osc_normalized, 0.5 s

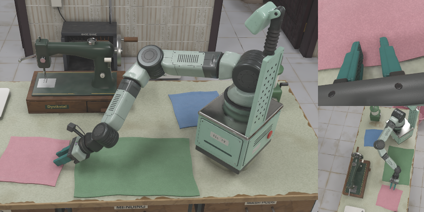R 451 489 823, 64 48 -60, 60 -80 0, 30. Camera -509 1120 1951, 49 -62 -61, -76 -65 5

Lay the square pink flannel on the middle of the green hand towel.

[-0.012, -0.010, -0.027, -0.001, 0.002, -0.001, 0.58]
